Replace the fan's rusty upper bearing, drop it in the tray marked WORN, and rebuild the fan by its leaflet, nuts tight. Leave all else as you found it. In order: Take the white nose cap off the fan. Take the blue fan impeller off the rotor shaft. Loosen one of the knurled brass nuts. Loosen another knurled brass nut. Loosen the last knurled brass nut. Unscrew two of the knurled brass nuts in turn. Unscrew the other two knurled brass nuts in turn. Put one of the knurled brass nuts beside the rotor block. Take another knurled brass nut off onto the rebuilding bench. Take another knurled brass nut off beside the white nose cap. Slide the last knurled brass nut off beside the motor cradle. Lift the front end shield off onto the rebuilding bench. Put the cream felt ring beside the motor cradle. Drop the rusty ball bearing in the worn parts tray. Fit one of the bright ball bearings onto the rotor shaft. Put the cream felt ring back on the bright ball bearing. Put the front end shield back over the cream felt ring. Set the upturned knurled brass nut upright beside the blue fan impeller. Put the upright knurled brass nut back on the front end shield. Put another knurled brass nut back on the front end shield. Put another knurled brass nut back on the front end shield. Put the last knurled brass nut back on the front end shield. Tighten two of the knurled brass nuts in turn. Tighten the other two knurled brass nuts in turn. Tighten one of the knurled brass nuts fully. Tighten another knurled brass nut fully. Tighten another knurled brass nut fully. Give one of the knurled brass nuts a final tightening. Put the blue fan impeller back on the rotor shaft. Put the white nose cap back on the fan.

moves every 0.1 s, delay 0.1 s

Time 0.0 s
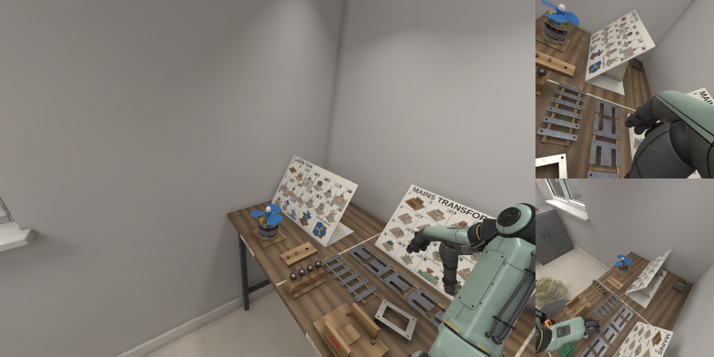C527 R610624357500600500493500600115t519487648i527625649m505626650r484626645e568627290 E495526

hold
E492502
E470508
E440516
E407525
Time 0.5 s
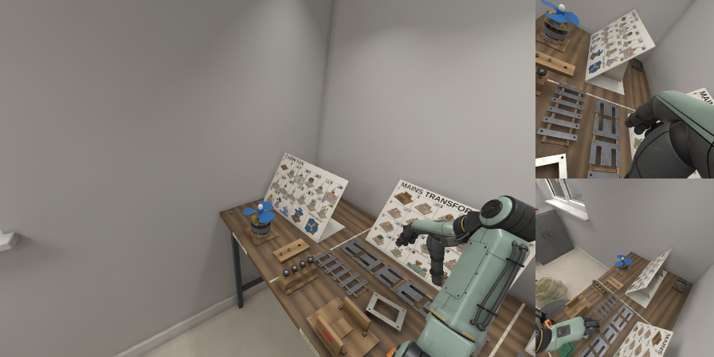C528 R601623364500600500486500599115t519487648i527625649m505626650r484626645e564626295 E491527

E379533
E360538
E351540
E353540
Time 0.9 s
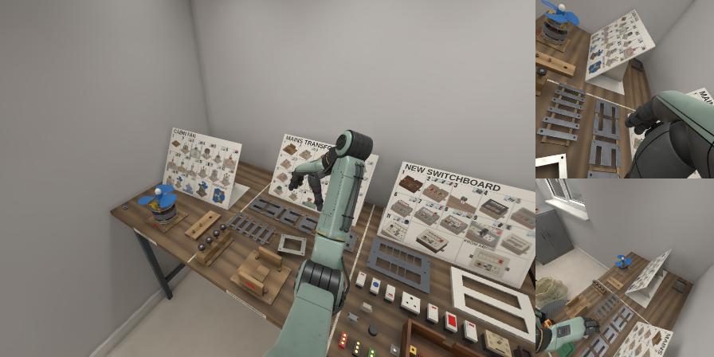C536 R517620397500600500438500579115t519487648i527625649m505626650r484626645e520623319 E461535

E366536
E390530
E421521
hold
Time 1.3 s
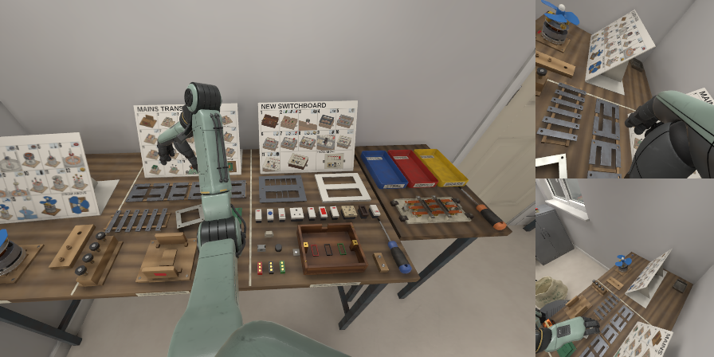C545 R422616382500600500406500533115t519487648i527625649m505626650r484626645e466619317 E429544

hold
hold
hold
hold
hold
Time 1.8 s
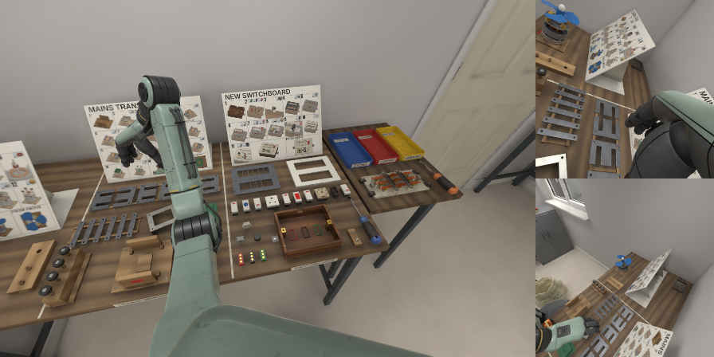C547 R406616374500600500403500523115t519487648i527625649m505626650r484626645e456618314 E423546

hold
E503501
E521504
E550510
E584516
E613522
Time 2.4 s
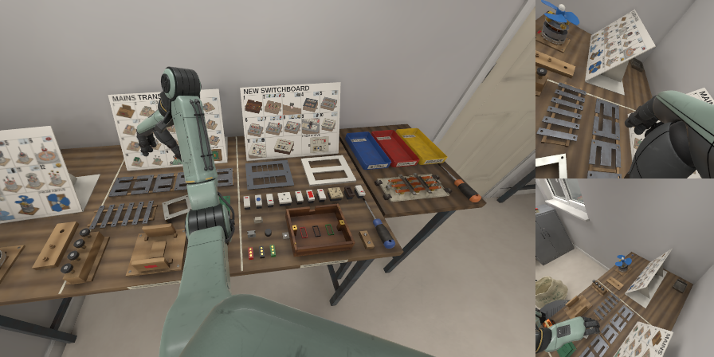C548 R424615384500600500406500535115t519487648i527625649m505626650r484626645e467618318 E430547

E632525
E639527
E632525
E613522
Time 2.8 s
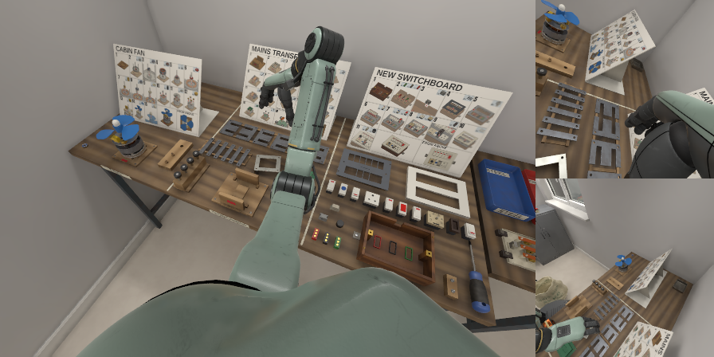C554 R520613400500600500439500579115t519487648i527625649m505626650r484626645e521615322 E462553

E582516
hold
hold
hold
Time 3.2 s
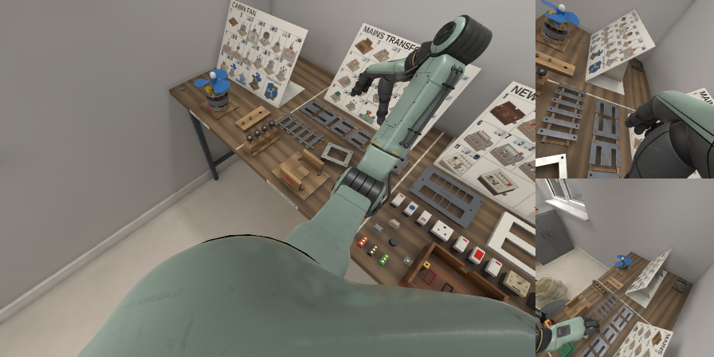C558 R577611383500600500470500595115t519487648i527625649m505626650r484626645e551614309 E482557

hold
hold
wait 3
R500497500
R500494500e500494500
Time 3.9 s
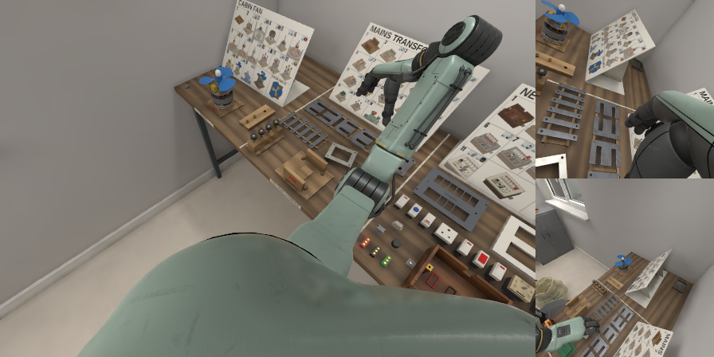C558 R579611383500600500471500596115t519487648i527625649m505626650r484626645e552614309 E483557

R500490500e500490499
R500487500e499487499
R499484500e500484500
R499481500e500481500
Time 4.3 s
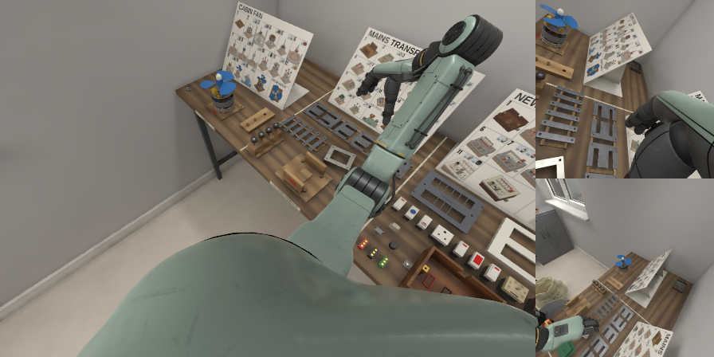C558 R579611383500600500471500596115t519487648i527625649m505626650r484626645e552615309 E483557

R500478500e500479500
R500475499e501476501
R500474499e501476501
R500476500e501478501
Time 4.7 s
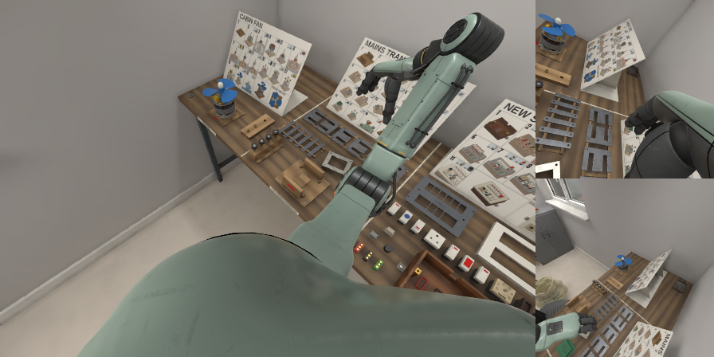C558 R578610382500600500471500596115t519487648i527625649m505626650r484626645e552614309 E483557

R500481500e500481500
R500482500e499481500
R500479500e500479500
R500479500e500480500
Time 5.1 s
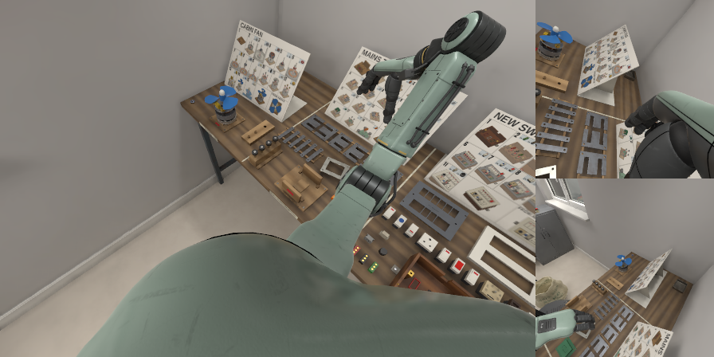C558 R579609382500600500471500596115t519487648i527625649m505626650r484626645e553614309 E483557

R499481500e500481500
R499481500e500481500
R500480500e500480500
R500480500e500480500
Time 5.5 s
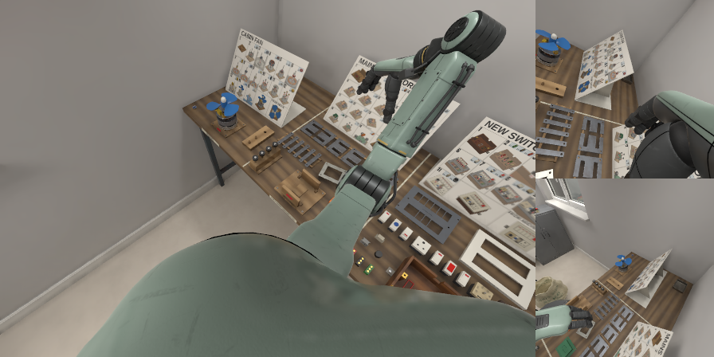C558 R578609382500600500471500596115t519487648i527625649m505626650r484626645e553614309 E483557

R500481500e500481500
R500481500e500481500
R500481500e500481500
R500481500e500481500
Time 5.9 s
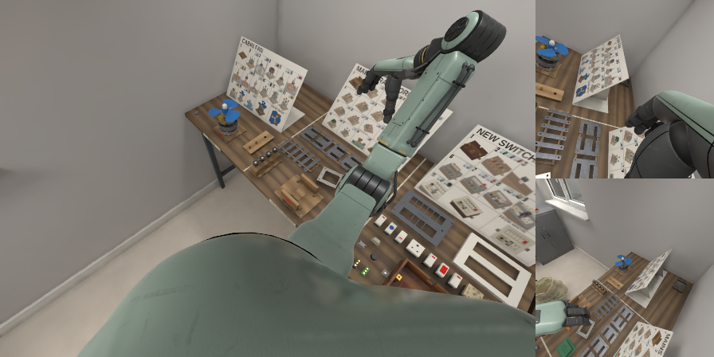C558 R579609383500600500471500596115t519487648i527625649m505626650r484626645e553614309 E483557

R500481500e500481500
R499480500e500481500
R499481500e500481500
R500481500e500481500
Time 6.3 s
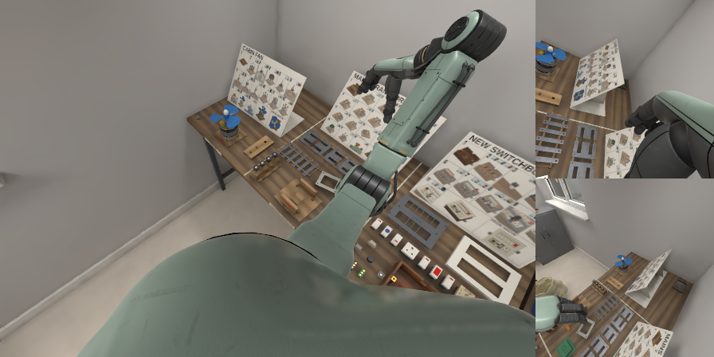C558 R578609383500600500471500596115t519487648i527625649m505626650r484626645e553614309 E483557

R500481500e500481500
R500481499e500481500
R500480499e500480500
R500481500e500481500
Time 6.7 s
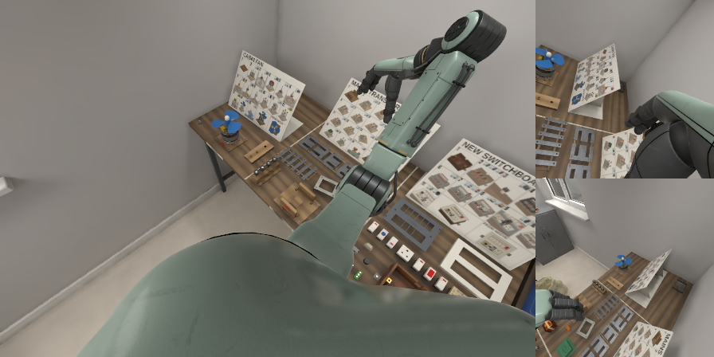C558 R579609382500600500471500596115t519487648i527625649m505626650r484626645e553614309 E483557

R499482500e500482500
R499481500e500481500
R500480500e500480500
R500481500e500480500
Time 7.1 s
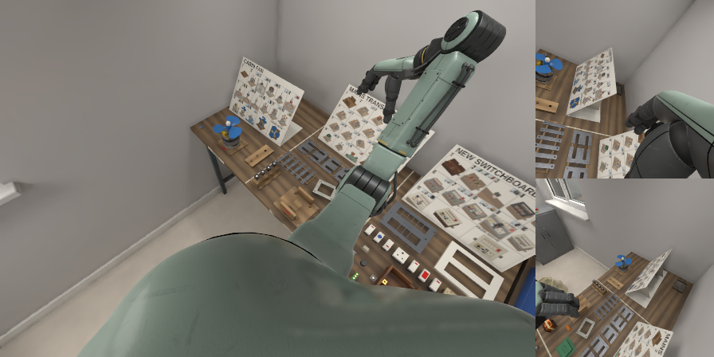C558 R578609382500600500471500596115t519487648i527625649m505626650r484626645e553614309 E483557

R500480500e500480500
R500480500e500480500
R500480500e500480500
R500480500e500480500
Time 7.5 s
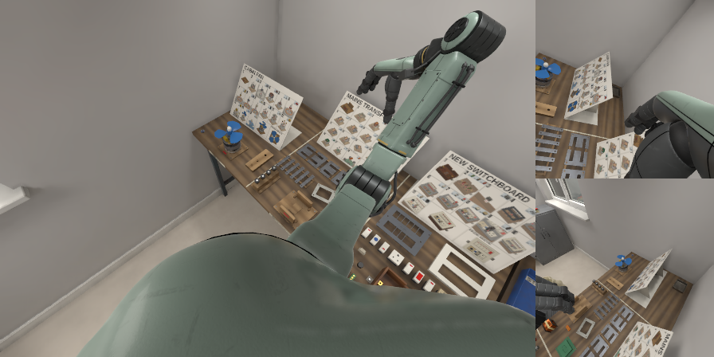C558 R579609383500600500471500596115t519487648i527625649m505626650r484626645e553614309 E483557

R499480500e500481500
R499481500e500481500
R500483500e499482499
R500486500e499484498
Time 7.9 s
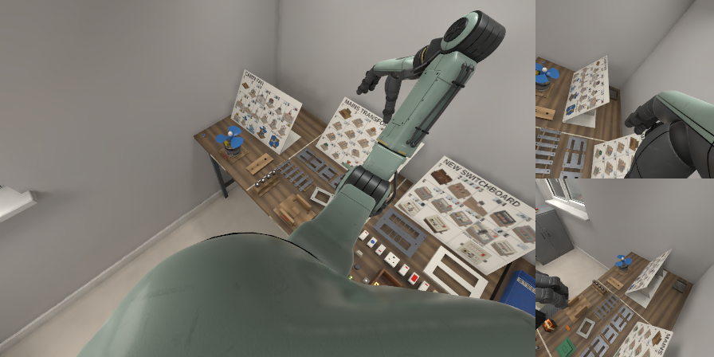C558 R578610383500600500471500596115t519487648i527625649m505626650r484626645e553614309 E483557

R500490499e499489499
R500494499e500494499
R500497500
hold
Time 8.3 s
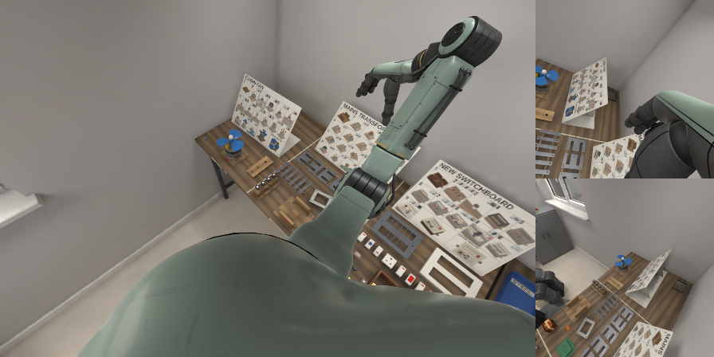C558 R579611382500600500471500596115t519487648i527625649m505626650r484626645e552614308 E483557

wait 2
B500500501
B500500506
B501500513
B502500520
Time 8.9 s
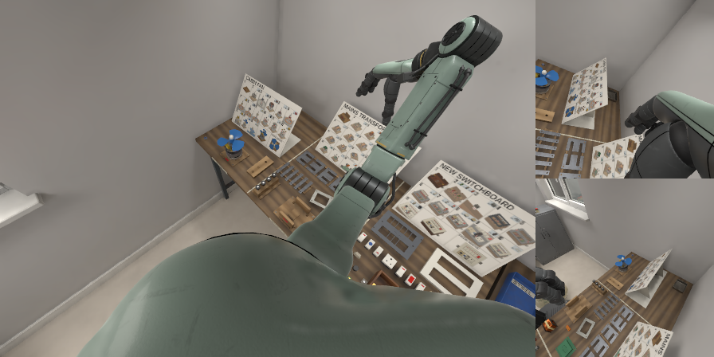C558 R579611383500600500471500596115t519487648i527625649m505626650r484626645e552614309 E483557

R498500501 B502500526
B502500533
R498499500 B502500539
B503500545
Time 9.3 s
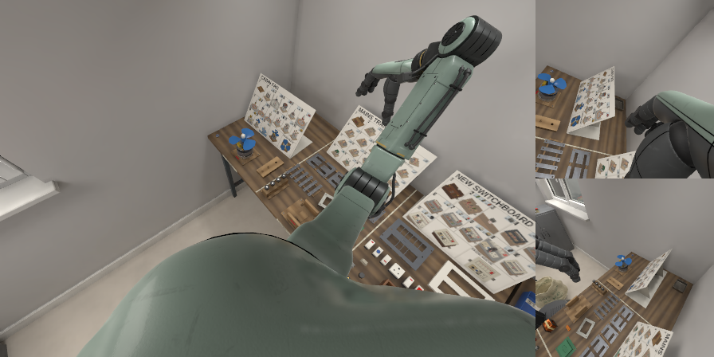C558 R578611383500600500471500596115t519487648i527625649m505626650r484626645e552614308 E483557

R499499500 B503500550
B504500554
B504500558
B504500561
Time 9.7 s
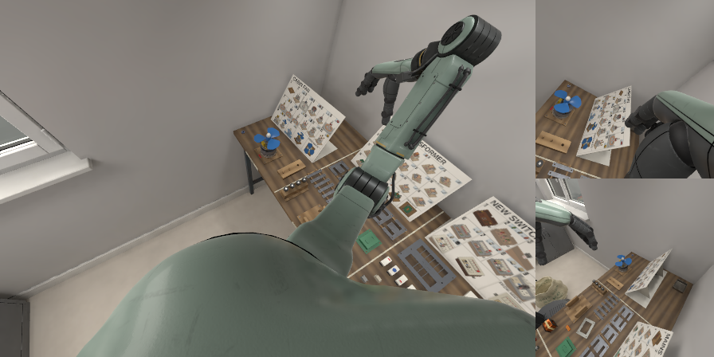C558 R578611383500600500471500596115t519487648i527625649m505626650r484626645e552614309 E483557

R499500500 B504500564
B505500566
B505500568
B505500568
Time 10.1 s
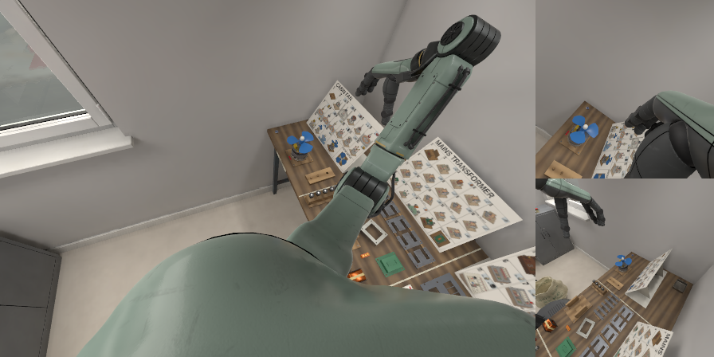C558 R578611383500600500471500596115t519487648i527625649m505626650r484626645e552614309 E483557

B504500568
B504500567
B505500565
B505500562
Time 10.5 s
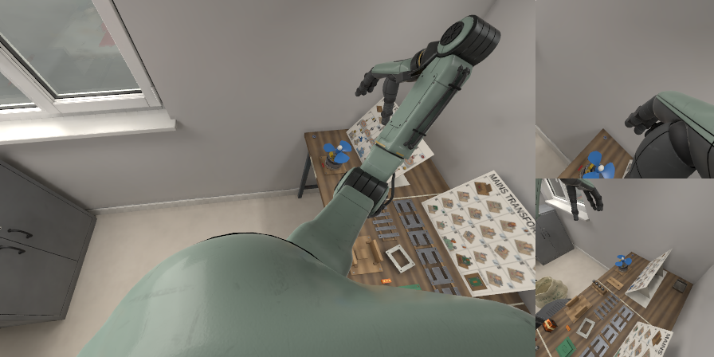C558 R578611383500600500471500596115t519487648i527625649m505626650r484626645e552614308 E483557

B504500559
B503500555
B503500551
B504500546
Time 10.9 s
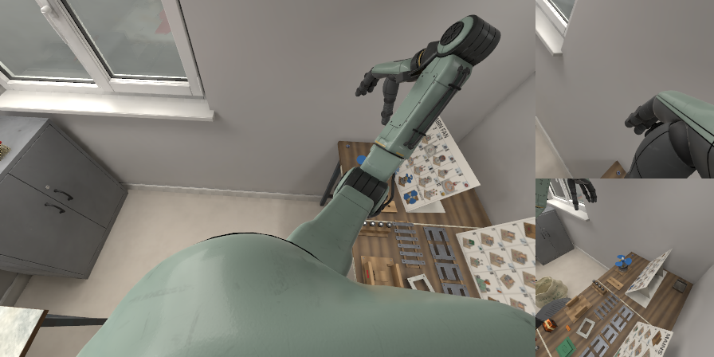C558 R578611383500600500471500596115t519487648i527625649m505626650r484626645e552614308 E483557

B503500540
B502500534
R501500499 B502500528
B502500522
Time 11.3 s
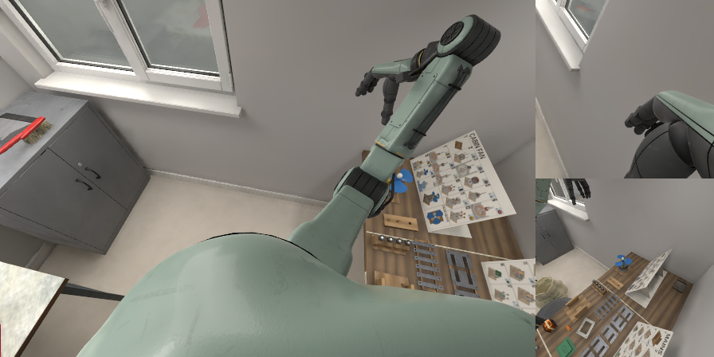C558 R578611383500600500471500596115t519487648i527625649m505626650r484626645e552614308 E483557

R501499499 B501500515
R501499499 B501500507
B502500500
R501500500 B506500493
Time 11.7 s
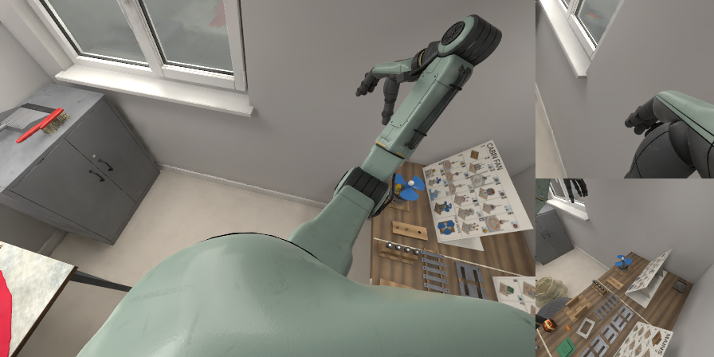C558 R578611382500600500471500596115t519487648i527625649m505626650r484626645e552614309 E483557

B513500486
B520500478
B527499472
R500501502 B534499466
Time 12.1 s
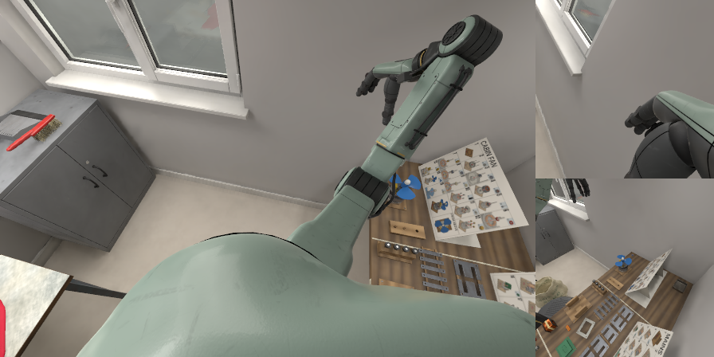C558 R579611383500600500471500596115t519487648i527625649m505626650r484626645e552614310 E483557

B539499461
B544498455
B549498448
B553497445
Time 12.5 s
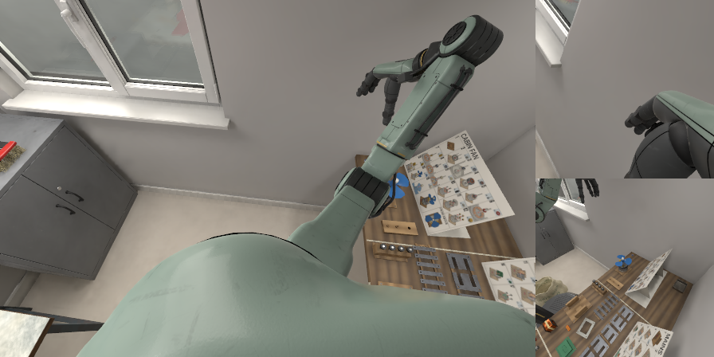C558 R579611382500600500471500596115t519487648i527625649m505626650r484626645e553614309 E483557

R501501501 B557497441
R501501501 B560497440
B561497437
B562496434
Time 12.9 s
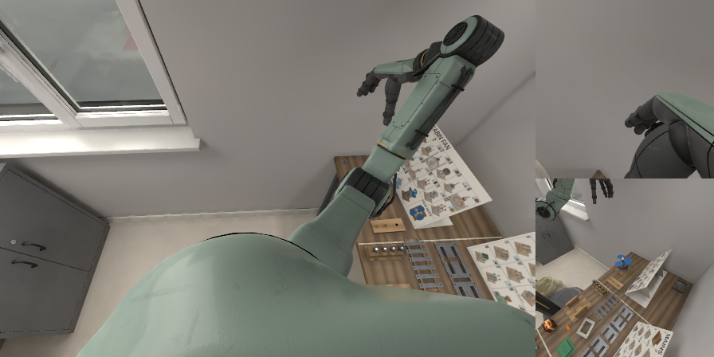C558 R579611382500600500471500596115t519487648i527625649m505626650r484626645e553614309 E483557

B563496434
R502500499 B563496436
B562496437
B560496439
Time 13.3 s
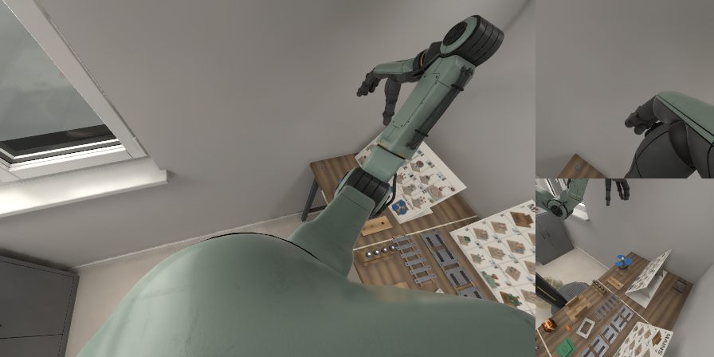C558 R579611382500600500471500596115t519487648i527625649m505626650r484626645e553614309 E483557

B557497442
B553497446
B549497449
B545498454
